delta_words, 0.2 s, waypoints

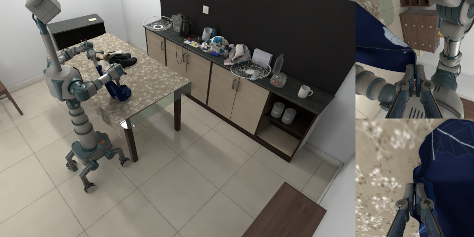R -591 1424 1861, 0 100 0, 49 0 -87, 2. L -690 1096 1711, 43 44 -79, 21 -90 -39, 2. Base. Camera 2235, 0 71 70, 100 0 0

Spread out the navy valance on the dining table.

R right 31 up 45 near 14 cw 6 open 1 L left 11 up 13 away 28 tipaway 4 ccw 1 tipright 4 close 2 B500500500
